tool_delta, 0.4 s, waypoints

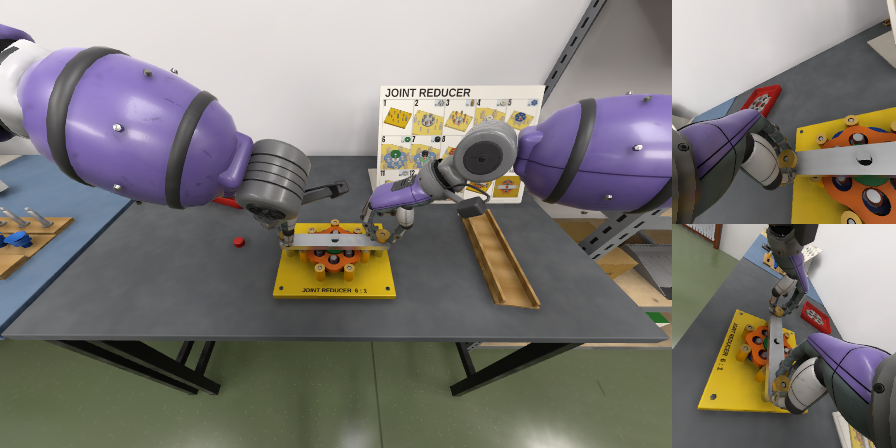R 97 336 306, 0 100 0, -92 0 39, 20, tips 17 30 124, 25 64 124, 5 65 124, -10 43 56. L -102 337 305, -1 100 -1, 46 -1 -89, 19, tips 15 -31 124, 23 -68 125, 5 -62 125, -10 -43 56. Base. Head 0 45. Camera 418, 0 71 71, 100 0 0

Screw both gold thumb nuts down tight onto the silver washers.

R500499501500501572485t502535484i497484494m500482492r500499500 L505501499500501573485t506474490i498518494m501511495r500500500 B500500500 E501500
